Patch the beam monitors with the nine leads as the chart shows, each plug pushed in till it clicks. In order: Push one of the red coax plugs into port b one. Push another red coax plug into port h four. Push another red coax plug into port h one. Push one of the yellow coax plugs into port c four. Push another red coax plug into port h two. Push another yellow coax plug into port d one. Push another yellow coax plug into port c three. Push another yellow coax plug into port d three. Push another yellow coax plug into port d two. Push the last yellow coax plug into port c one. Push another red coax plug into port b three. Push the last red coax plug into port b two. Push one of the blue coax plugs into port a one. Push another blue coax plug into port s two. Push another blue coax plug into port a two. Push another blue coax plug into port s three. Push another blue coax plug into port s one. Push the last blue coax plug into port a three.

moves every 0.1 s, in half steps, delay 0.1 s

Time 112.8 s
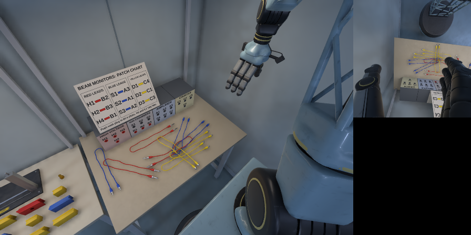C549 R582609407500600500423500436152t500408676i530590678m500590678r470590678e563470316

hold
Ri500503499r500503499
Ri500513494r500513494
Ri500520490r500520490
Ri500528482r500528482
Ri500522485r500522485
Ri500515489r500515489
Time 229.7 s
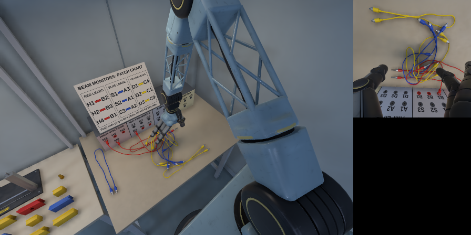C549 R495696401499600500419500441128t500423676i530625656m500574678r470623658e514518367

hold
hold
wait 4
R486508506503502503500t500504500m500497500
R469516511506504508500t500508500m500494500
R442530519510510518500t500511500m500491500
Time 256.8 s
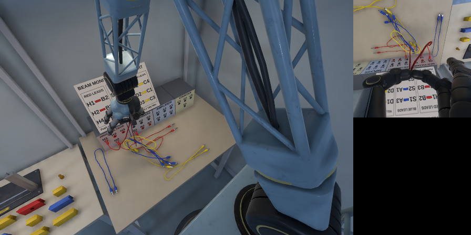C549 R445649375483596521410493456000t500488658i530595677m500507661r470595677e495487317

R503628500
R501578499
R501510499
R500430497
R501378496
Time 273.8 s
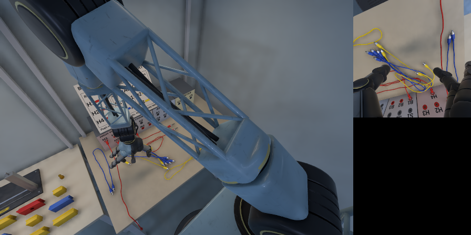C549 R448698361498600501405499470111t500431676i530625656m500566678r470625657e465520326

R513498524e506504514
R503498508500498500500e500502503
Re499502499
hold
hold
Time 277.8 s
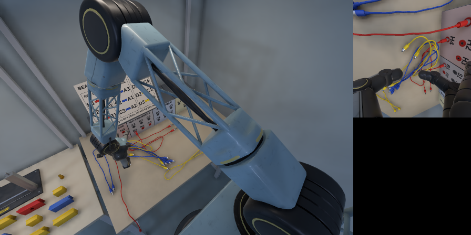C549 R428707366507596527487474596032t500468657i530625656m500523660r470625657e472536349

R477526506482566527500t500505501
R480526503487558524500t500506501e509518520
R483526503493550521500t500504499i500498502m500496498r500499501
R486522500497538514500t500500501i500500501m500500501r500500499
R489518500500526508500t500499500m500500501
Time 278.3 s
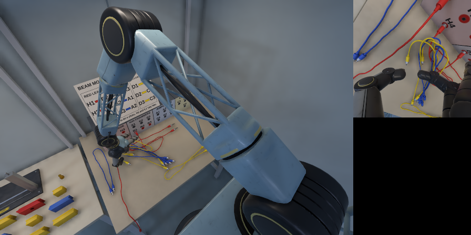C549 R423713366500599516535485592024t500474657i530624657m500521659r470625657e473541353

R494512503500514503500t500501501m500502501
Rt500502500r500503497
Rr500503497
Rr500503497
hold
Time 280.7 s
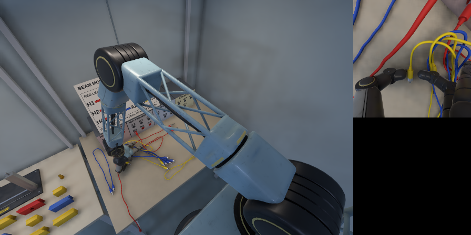C549 R423736367499599516542486590024t500475658i530624658m500523660r470624657e464559352

Ri500502498
Ri500506495
hold
Ri500503497
Ri500499500
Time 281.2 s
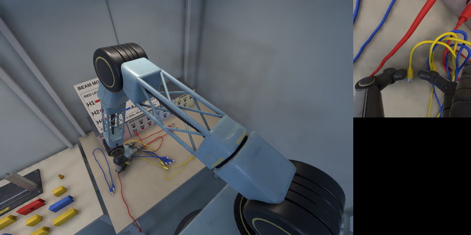C549 R423736367499599516542486590024t500475658i530626655m500523660r470624657e464559351

Rt500502500m500497500
Rt500505500i500499501m500495500
Rm500495500
Rt500504500m500495500
Rt500503500m500495500
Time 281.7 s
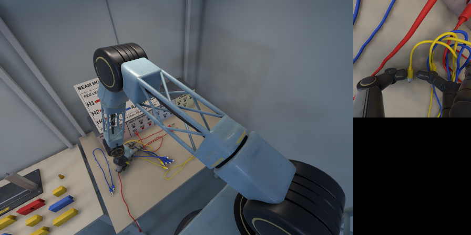C549 R423736367499599516542486590016t500479658i530625656m500518660r470624657e464559351

Rt500503500m500495500
Rt500504500m500495500
Rt500504500m500495500
Rt500500499m500498499
Rt500503498i500497503m500494497r500497502
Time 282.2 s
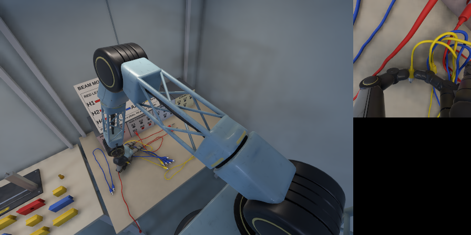C549 R423736367499599516542486590007t500482659i530625657m500513661r470624657e464559351

Ri500495504r500495504
Ri500495505m500494497r500495504
hold
Ri500496503r500497503
Ri500498501
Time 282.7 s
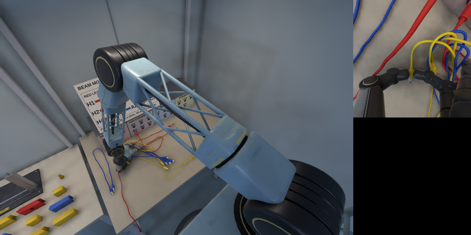C549 R423736367499599516542486590007t500482658i530620661m500512660r470619661e464559351

hold
Ri500499501r500498501
hold
hold
hold
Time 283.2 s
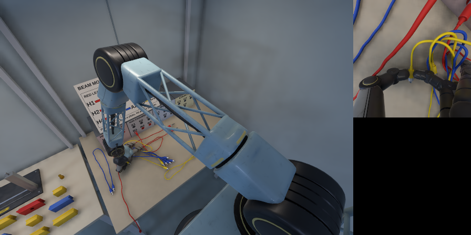C549 R423736367499599516542486590007t500482658i530618663m500512660r470617663e464559351

hold
hold
R500484500
R503468497
R520454489497496497500
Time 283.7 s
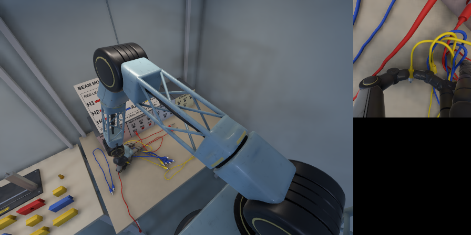C549 R423734367499599516542486590006t500482658i530617663m500512660r470617663e465556351

R539452477497492494500t500504498i500499501m500494497r500499501
R561466470496488490500e516456499
R569484461496484487500t500505497m500492496r500498502
R576500460494482486500t500506497r500497502
R575510459496484487500m500491495r500497502
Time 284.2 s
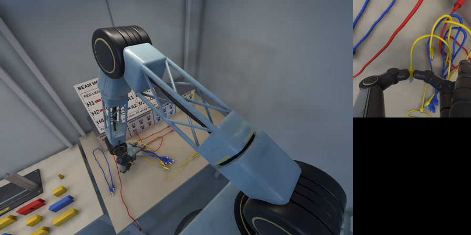C549 R437726359505599513530486594006t500482658i530616664m500512660r470615665e468547351

R559528469497488489500
R537542477499492493500t500507496m500489494r500498502
R518544493
R508532500499500499500t500508496i500499501m500487493r500497502
R503516503
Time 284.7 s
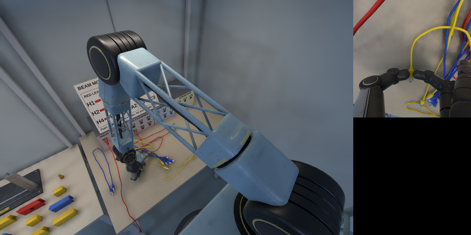C549 R446734355509599512524486596006t500482658i530616664m500512660r470612667e464553349

Rt500509495m500486492r500498501
R497500500t500510495m500485492r500498501
Rm500484491r500497502
hold
Rt500512493i500498501m500482489r500497502
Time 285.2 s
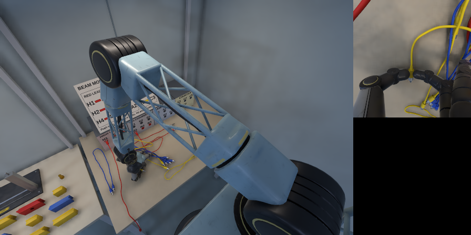C549 R446735355509599512524486596006t500483658i530615665m500511661r470608669e464554350

hold
Rm500481488r500497502
Rt500513493i500495503m500480488r500497502
Rt500513492i500493504m500480487r500497502
Rt500514492i500493505m500479487r500497501
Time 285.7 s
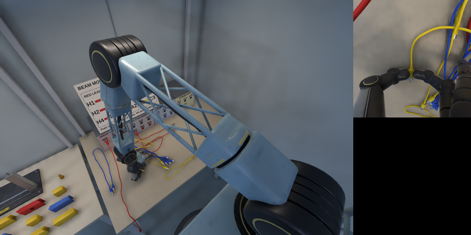C549 R446735355509599512524486596005t500483659i530611668m500511661r470605672e464554350

Ri500493504m500478486
Rt500515491i500494503m500477485r500497501
Ri500497502
Rt500516490i500496502m500476484r500497502
hold
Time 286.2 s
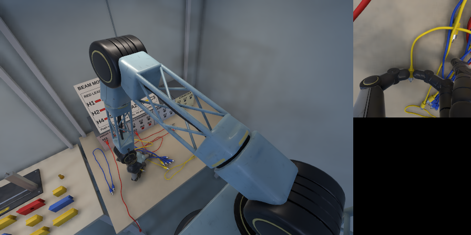C549 R446735355509599512524486596005t500483659i530602673m500511661r470601673e464554350

Rt500517490i500497501m500474483r500497502
Rt500517489i500497501m500474482r500497501
hold
Rt500518488i500497501m500472480r500497501
hold
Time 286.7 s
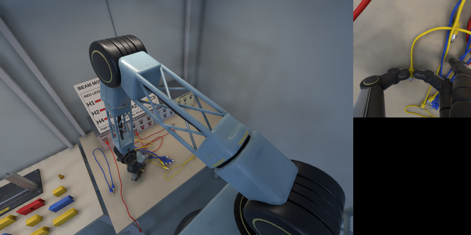C549 R446735355509599512524486596005t500483659i530597675m500512661r470597675e464554350

hold
Ri500499501r500498501
hold
Rt500518489m500473481
Rt500512492i500507497m500481487r500506497
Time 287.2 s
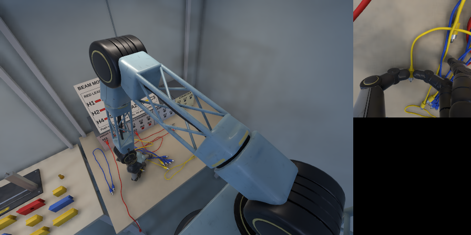C549 R446735355509599512524486596005t500483659i530596676m500512661r470596675e464554350

Rt500501498i500517491m500497495r500520489
Rt500492501i500522486m500509499r500521487
Rt500491499i500520486m500512499r500519487
Rt500491499i500513490m500513500r500513490
Rt500496499i500509493m500506500
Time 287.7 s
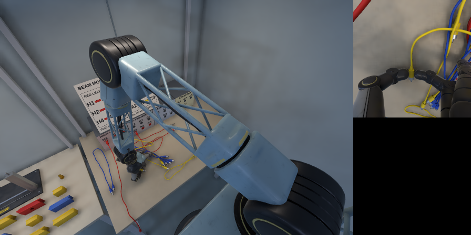C549 R446735355509599512524486596022t500476658i530620661m500522660r470621660e464554350

Rm500501500
hold
hold
hold
Rt500501500
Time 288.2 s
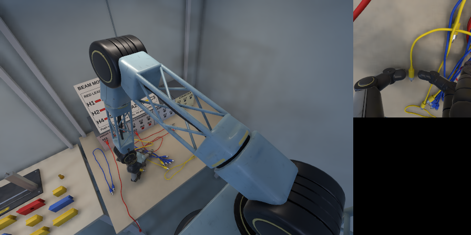C549 R446735355509599512524486596025t500475658i530624658m500523660r470625657e464554350

hold
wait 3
R500498500
R500484500e503486497
R499466501e514470503
R494446503497500492500e543466531
